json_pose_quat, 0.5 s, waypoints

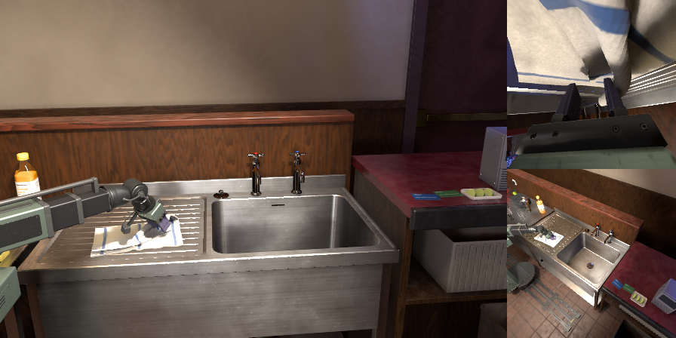R 482 -472 325, 42 -34 -84, 66 75 2, 40. Base. Camera -963 -677 966, 95 -8 -30, -9 -100 -1
{"arm": {"position": [0.482, -0.472, 0.325], "rotation": [0.266, 0.339, 0.898, -0.089], "gripper": 0.040}, "base": [0.000, 0.000, 0.000]}

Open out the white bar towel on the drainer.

{"arm": {"position": [0.497, -0.445, 0.327], "rotation": [0.275, 0.314, 0.903, -0.097], "gripper": 0.052}}
